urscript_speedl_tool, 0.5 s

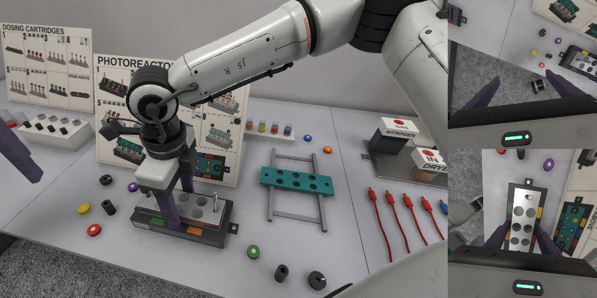R -92 391 250, 0 100 0, 24 0 97, 70. L -383 264 208, 0 100 0, 96 0 28, 128. Base. Head -25 43. Camera 449, 0 68 74, 100 0 0

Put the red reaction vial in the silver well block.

speedl(in_tool([-0.015, 0.008, -0.071, 0.00, 0.00, 0.00]), a=5) # right
rq_move(116) # right
speedl(in_tool([0.000, 0.000, 0.000, 0.00, 0.00, 0.00]), a=5) # left
rq_move(0) # left
set_base([0.000, 0.000, 0.000])
set_head([0.00, 0.00])
